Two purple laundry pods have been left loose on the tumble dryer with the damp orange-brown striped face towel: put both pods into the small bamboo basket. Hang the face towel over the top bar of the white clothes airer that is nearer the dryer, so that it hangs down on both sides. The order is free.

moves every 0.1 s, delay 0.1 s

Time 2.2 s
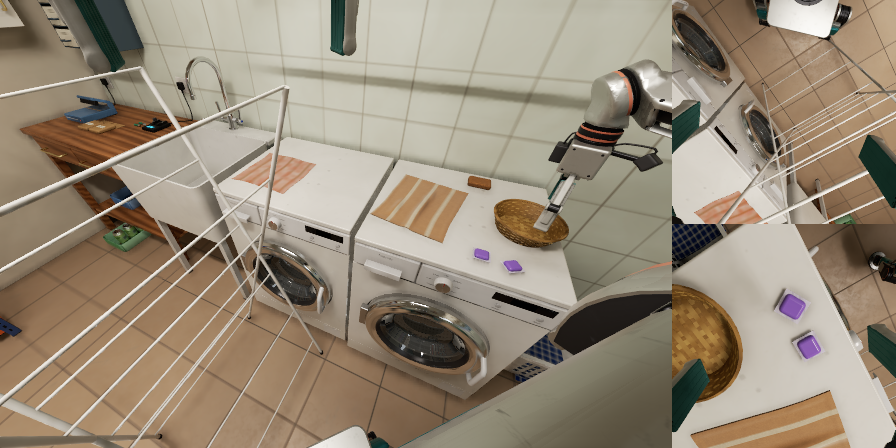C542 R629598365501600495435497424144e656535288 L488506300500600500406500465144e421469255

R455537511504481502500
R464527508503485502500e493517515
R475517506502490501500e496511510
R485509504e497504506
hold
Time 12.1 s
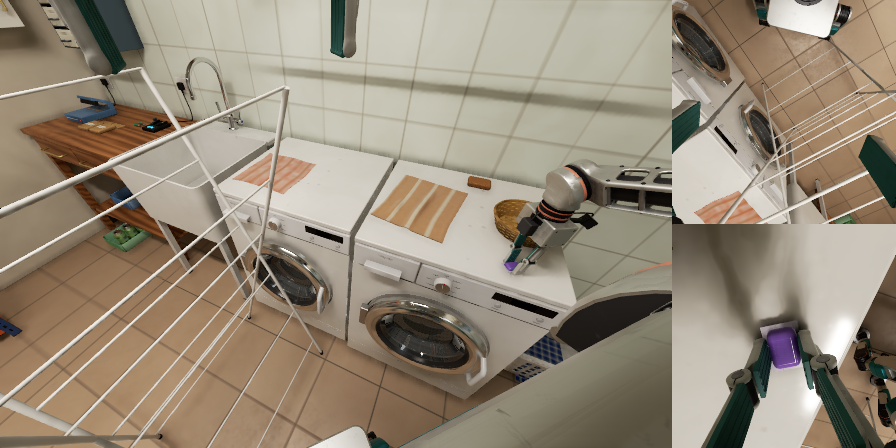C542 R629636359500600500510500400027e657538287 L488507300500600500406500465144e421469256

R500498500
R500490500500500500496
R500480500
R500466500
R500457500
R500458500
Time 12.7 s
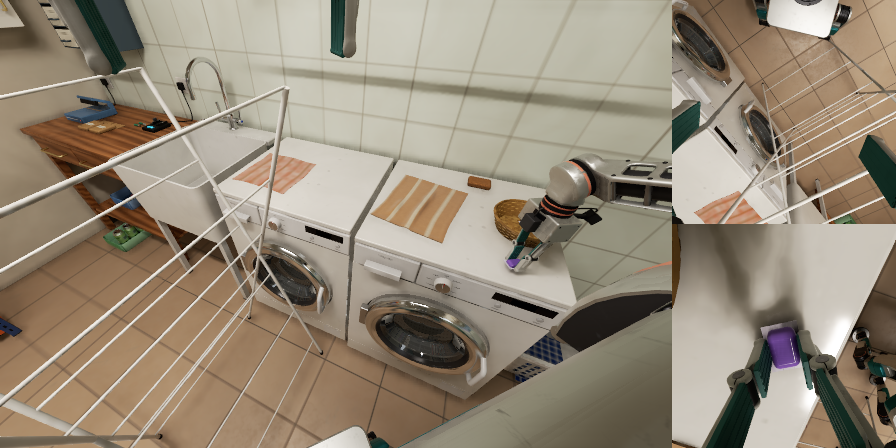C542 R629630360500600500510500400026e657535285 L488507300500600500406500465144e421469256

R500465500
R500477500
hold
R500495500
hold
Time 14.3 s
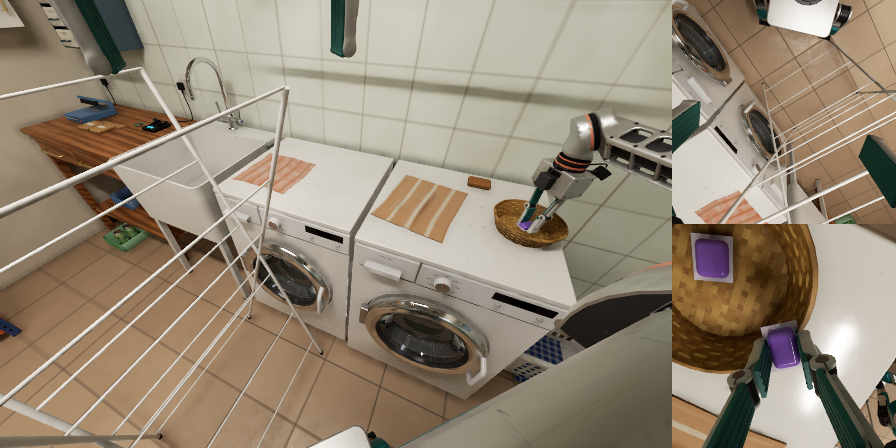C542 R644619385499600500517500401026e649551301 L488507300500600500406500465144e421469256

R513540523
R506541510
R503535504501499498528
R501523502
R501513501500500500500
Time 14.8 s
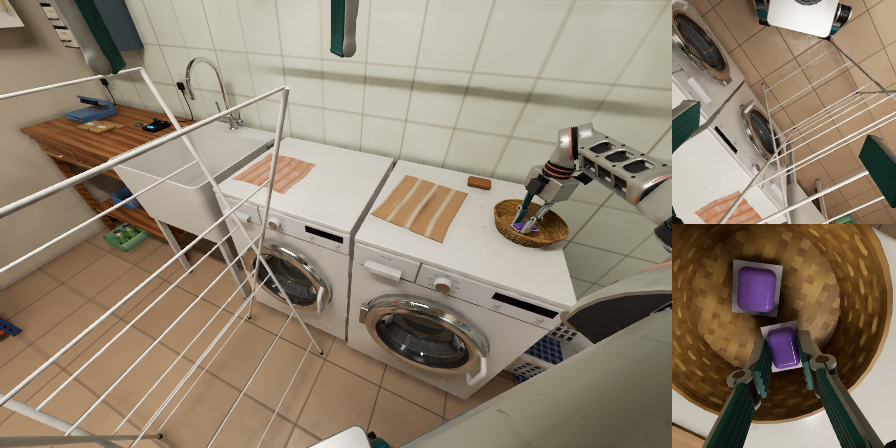C542 R650631395499600500520500402026e640560311 L488507300500600500406500465144e421469256

hold
R500502500500500500500
hold
hold
hold
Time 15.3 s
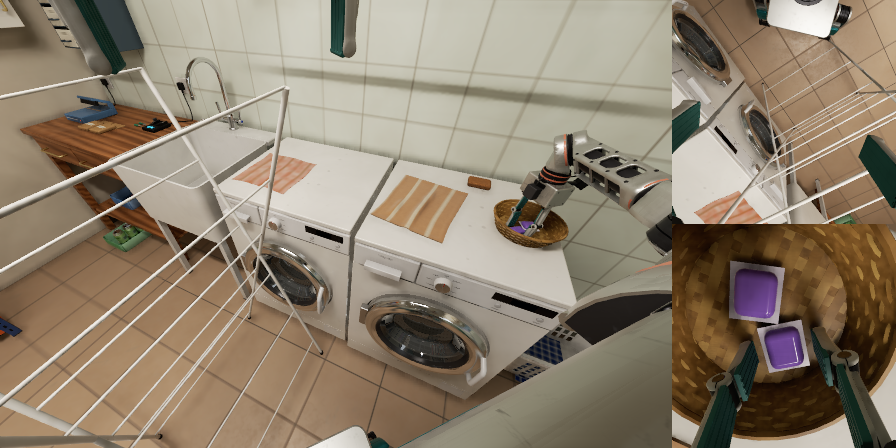C542 R650635395500600500520500402055e639562312 L488507300500600500406500465144e421469256

R500485500
R498470500
R490455502500499500500
R481449504500497500500
R473459506500491500500
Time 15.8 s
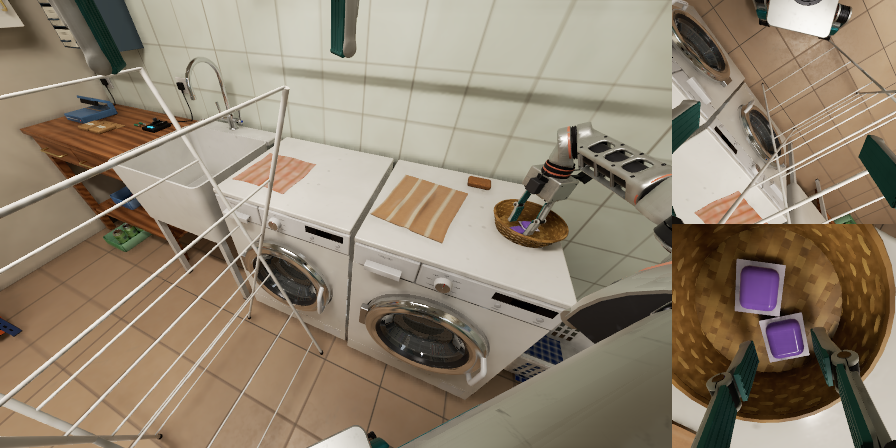C542 R650628395500600500521500402055e640559311 L488507300500600500406500465144e421469256

R469474508500484500497
R461488510500478500497
R453495512499475500500
R446498513500473500500
R443499514500473500500
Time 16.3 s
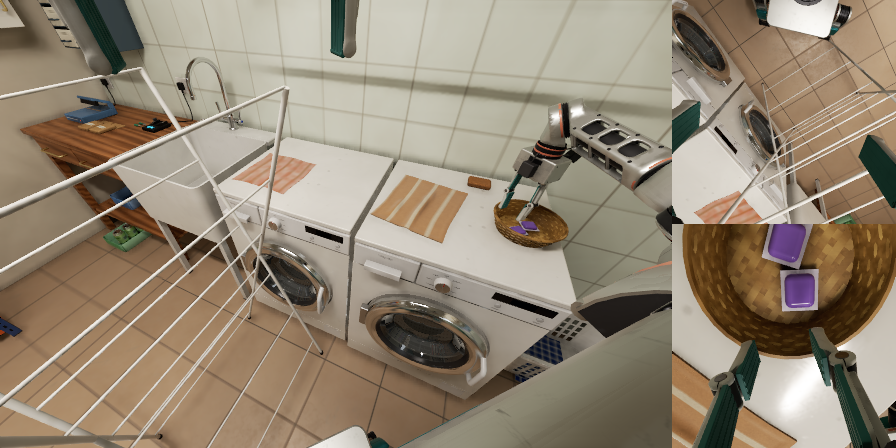C542 R635617399500600500543500410052e638556315 L488507300500600500406500465144e421469256

R441500514500473500500
R442500514500473500500
R441500514500473500500
R442499514500473501500
R441499514500473501500
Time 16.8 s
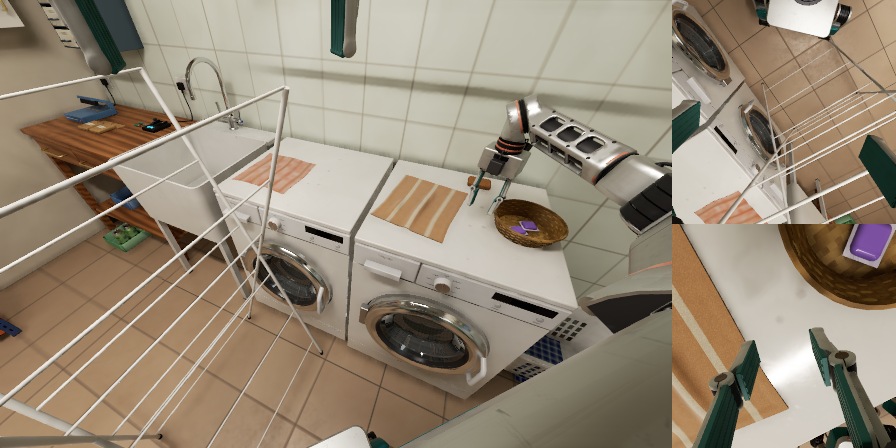C542 R615617404501600500570500428052e631558321 L488507300500600500406500465144e421469256

R442499514500474500500
R442500514500473500500
R442500514500473500497
R442500514500473500500
R442499515500474500496
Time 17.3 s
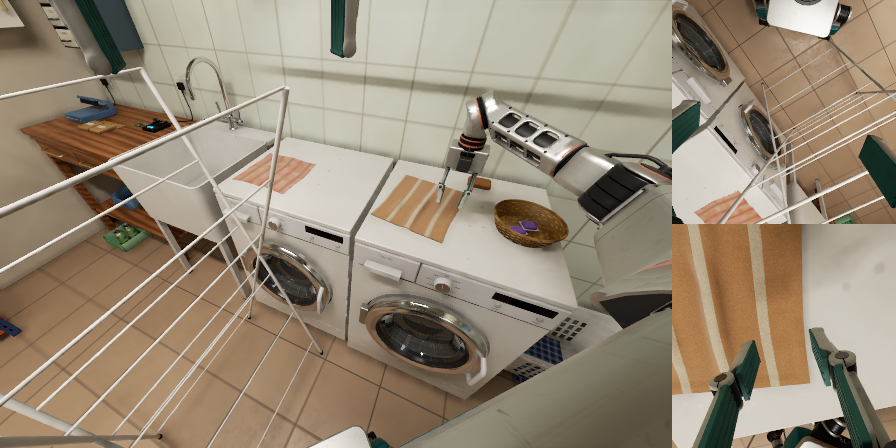C542 R590617409500600500592500461050e617558331 L488507300500600500406500465144e421469256

R441499514500474500500
R441499514500473500500
R441499514501473500500e457492520
R442500514501473500500e455492518
R442499514501474500500e452491517
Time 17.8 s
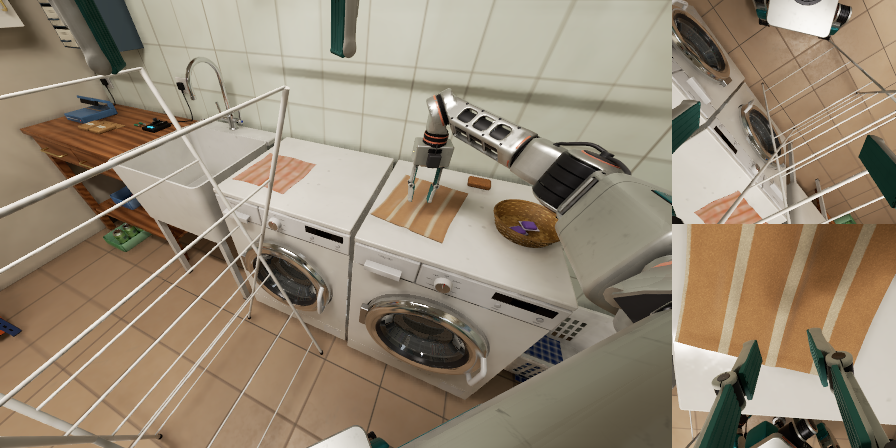C542 R568617415501600499600499496048e601556339 L488507300500600500406500465144e421469256

R444499514500474501500
R450499512500477501500
R460499510500481500500
R474499506501488500500
hold
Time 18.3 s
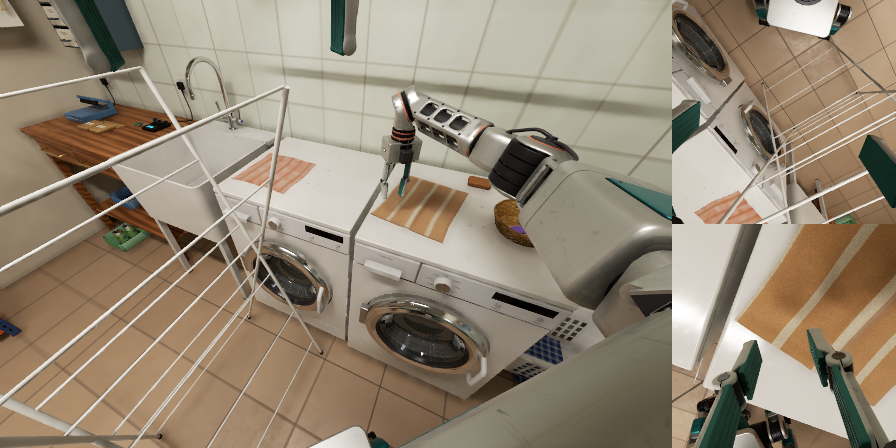C542 R550617419500600499597500524048e585553343 L488506300500600500406500465144e422469255

R495500501
hold
hold
hold
R501515500
R502530500500501500500
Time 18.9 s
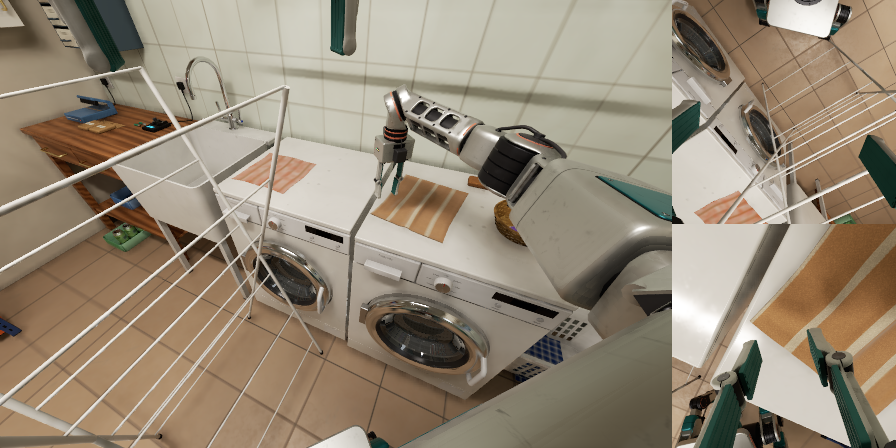C542 R546616420500600500596500530048e582552344 L488506300500600500406500465144e422469255

R503544500
R502549501500502500500
R502544501
R501535500
R500522500
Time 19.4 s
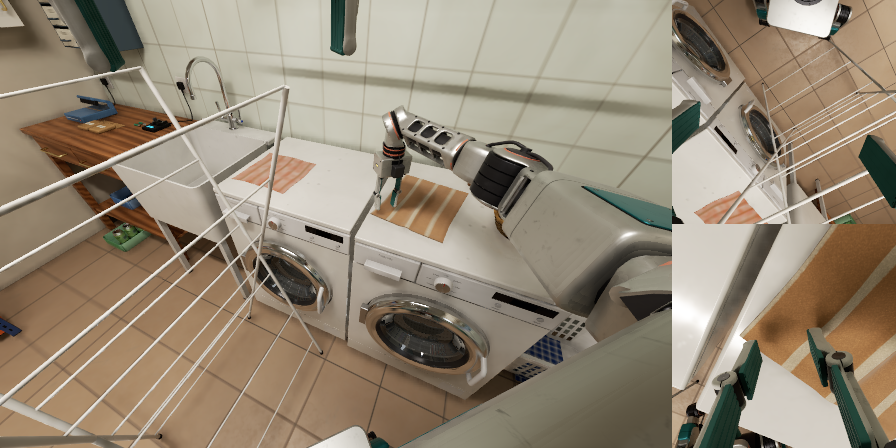C542 R547632420500600499596500528048e579560343 L488506300500600500406500465144e422469255

R500512500
hold
R500503500500500500497
R500503500500500500496
R500503500500500500509
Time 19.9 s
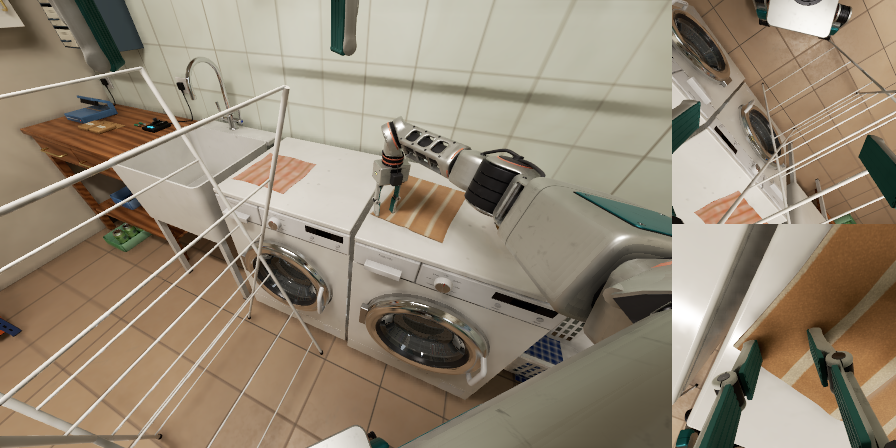C542 R547636420500600500596500528048e579562343 L488506300500600500406500465144e422469256

hold
hold
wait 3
R501503500500500500490
R502503500500500500490
R502503500500500500490
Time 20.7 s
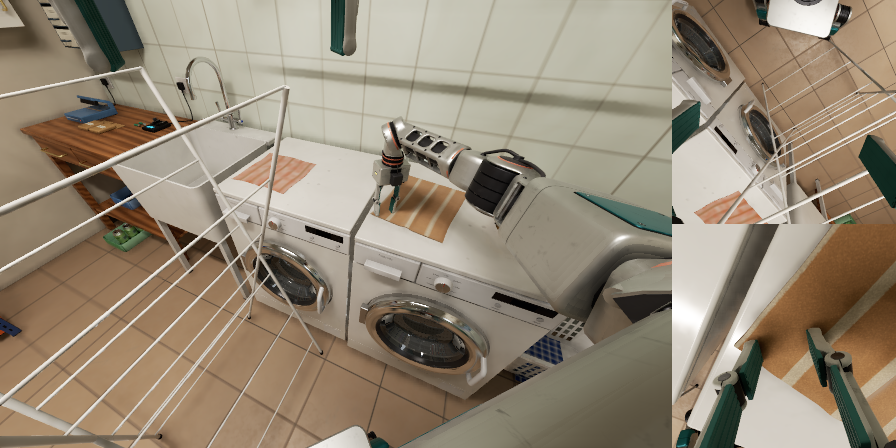C542 R547636420500600500596500528046e579562343 L488506300500600500406500465144e422469256

R502504501500500500490
R502504501500500500490
R503504501500500500490
R503504500499500500490
R503504500499500499490
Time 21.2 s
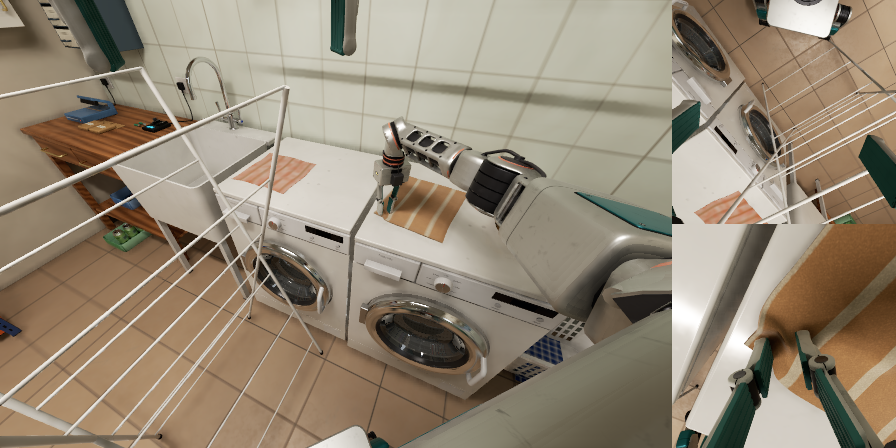C542 R548636421500600500596500528025e579562343 L488506300500600500406500465144e422469256

R502504500499500499492
R502504500500500499492
R502503500
hold
R503503500
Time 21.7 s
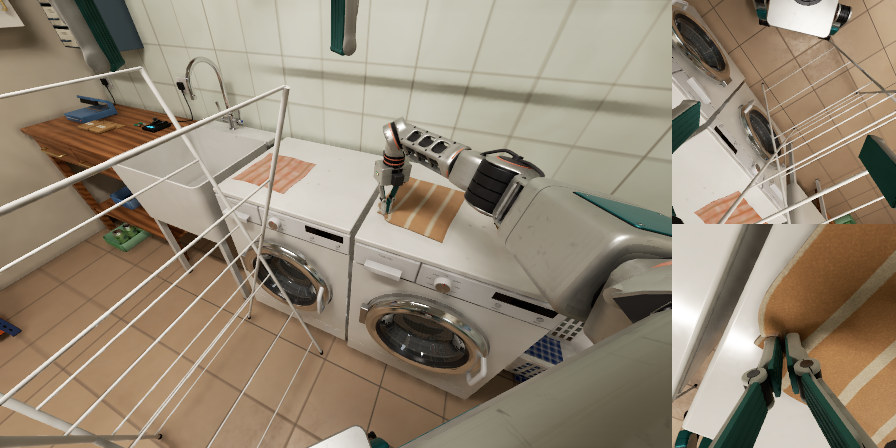C542 R548636421500600500596500528006e579562343 L488506300500600500406500465144e422469256

R503501501
R503495501
R503486501500500500495
R502475500
R501464500
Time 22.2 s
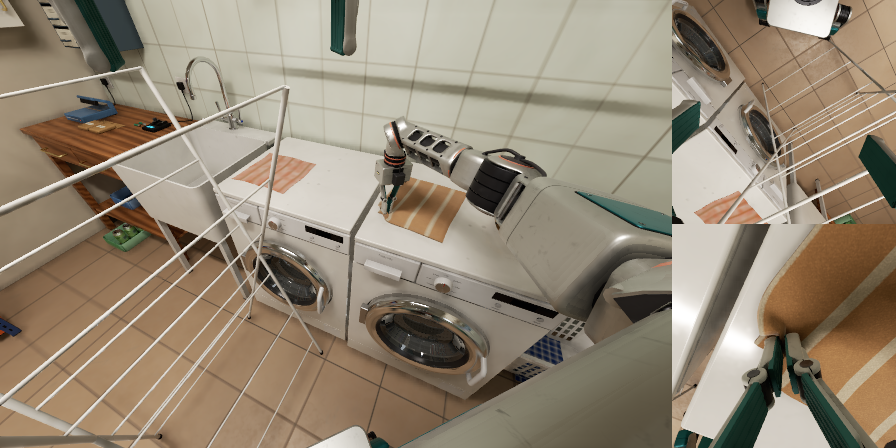C542 R549635421500600500596500528005e580561343 L488506300500600500406500465144e422469255

R500454499
R499447500
R500450500
R499459500
R500473499
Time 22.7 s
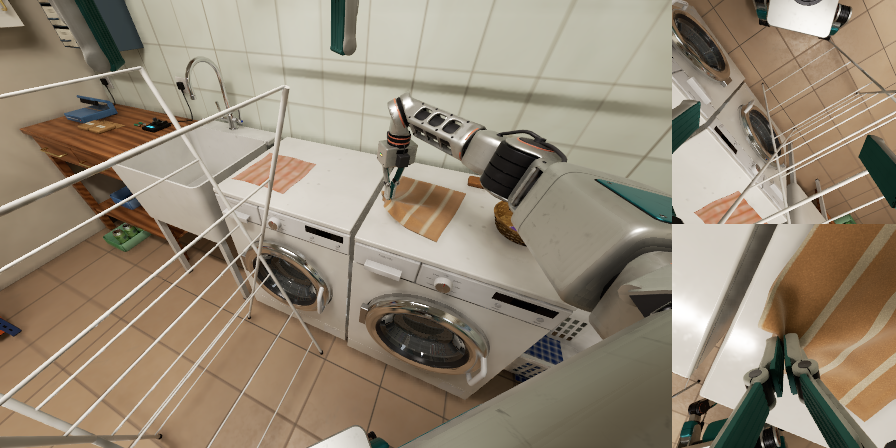C542 R549617421500600501596500528003e584551344 L488506300500600500406500465144e422469255

hold
hold
hold
hold
hold
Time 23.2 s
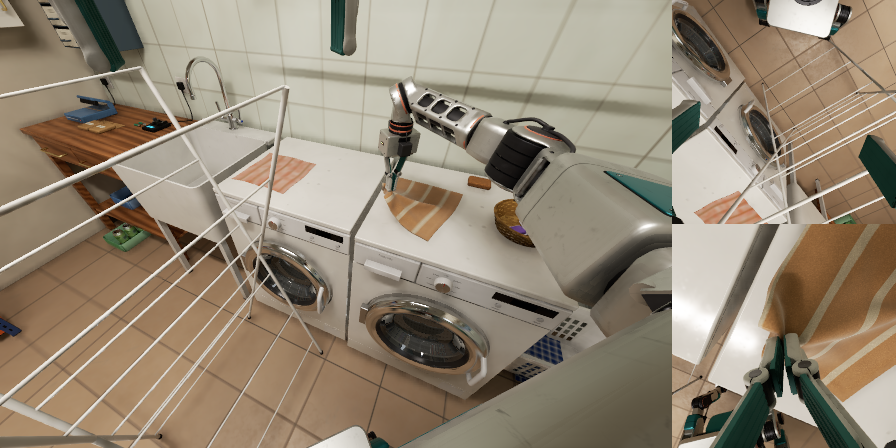C542 R549612421500600500596500528003e584549344 L488506300500600500406500465144e422469255

R496487496500502502500
R492472491501505503500e515493498
R488453485501508506500e523487497
R485440480501511507500e525484495
R483433478501512508500e524479495
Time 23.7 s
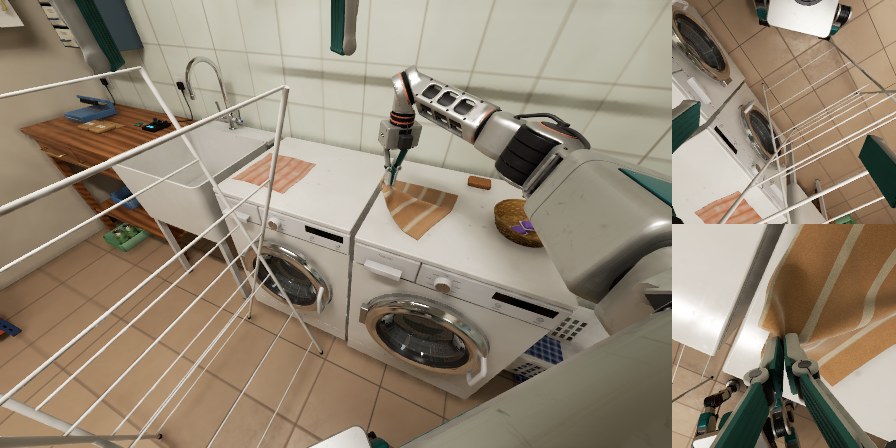C542 R546601417496600502598504521003e590546343 L488506300500600500406500465144e421469255

R482430477501513509500e521479495
R481429475501513509500e519478495
R480429473501513509500e517477494
R478430471501513509500e513478495
R476431469501512508500
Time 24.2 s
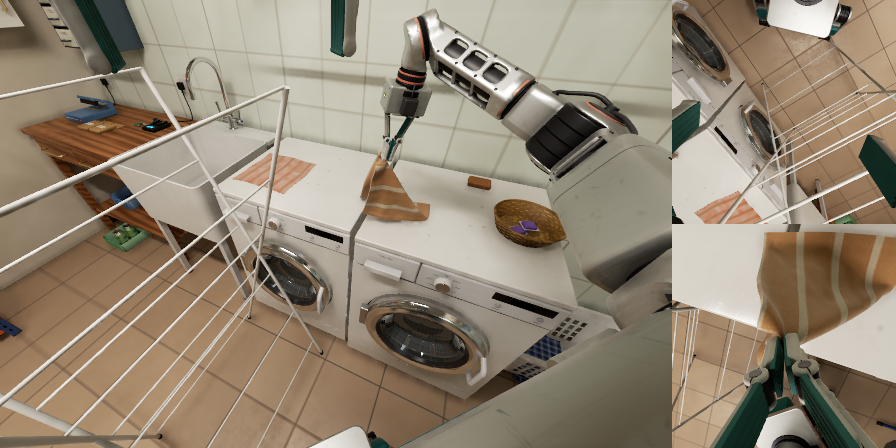C542 R540577409486599506599514506003e597540342 L488507300500600500406500465144e421469256

R474434466501512508500
R472435464501511509500
R471438461501510509500e504476496
R469440459500509510500
R467444456500508509500
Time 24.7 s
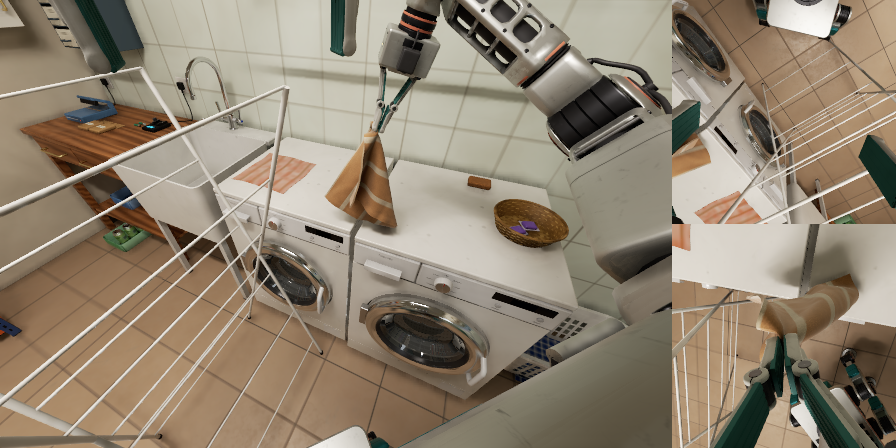C542 R529551396476597511597525492003e599532340 L488507300500600500406500465144e421469256

R465446454499508509500
R464448453499507509500
R464449452499507509500
R464449452500507509500e486478499
R464450452500507509500e483477499
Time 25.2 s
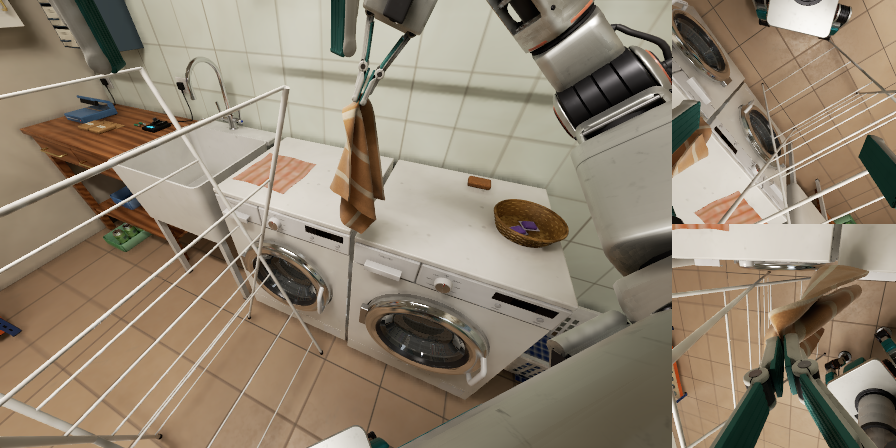C542 R516531378466593514592536482003e597524340 L488507300500600500406500465144e421469256

R463449452500507509500
R463450451500507508500
R463450451500507508500
R463449451500507508500
R463450451500507509500e472467492
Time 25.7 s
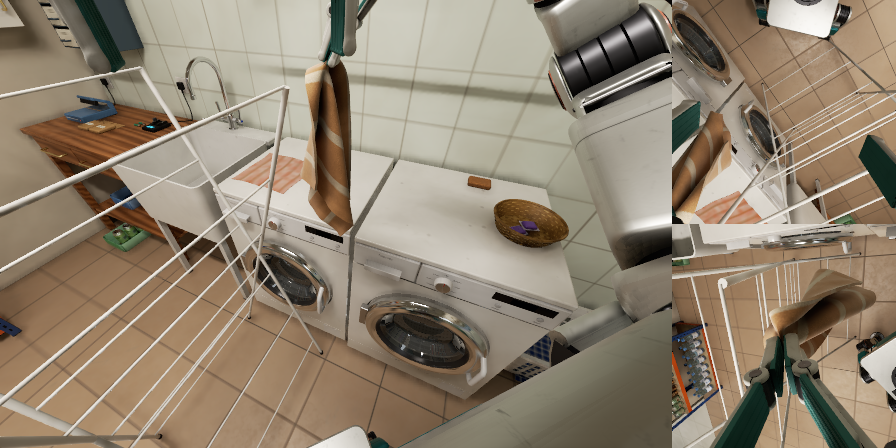C542 R500509357458589518585546473003e586512339 L488507300500600500406500465144e422469255

R462450453500507509500
R458453459500507509500
R452458467500506509500
R444468483500504508500
R438479499501503506500
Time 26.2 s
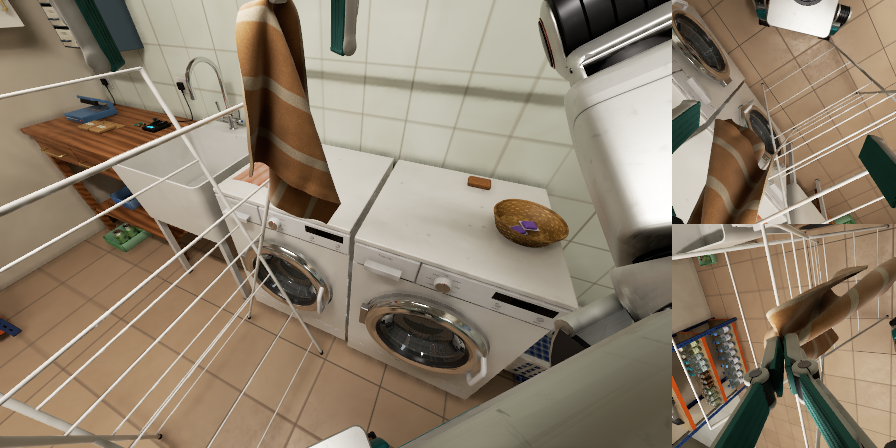C542 R486493343451584522577554467003e576501335 L488506300500600500406500465144e422469256

R436490513501501505500
R436498522
R438507526
R441514527
R444521527501501500500e452511493
